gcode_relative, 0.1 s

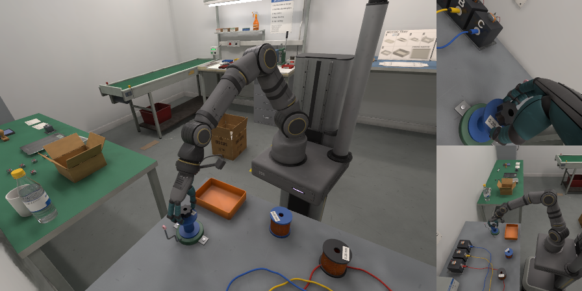R 552 -30 87, -3 -1 -100, 98 18 -3, 41, tips 13 12 105, 20 66 105, 5 66 105. Base. Camera 758 351 539, -58 -64 -51, -70 71 -8

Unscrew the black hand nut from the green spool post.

G91 G1 X-0.4 Y-0.6 Z0.5 A0.1 B0.1 C-9.9 S41.5
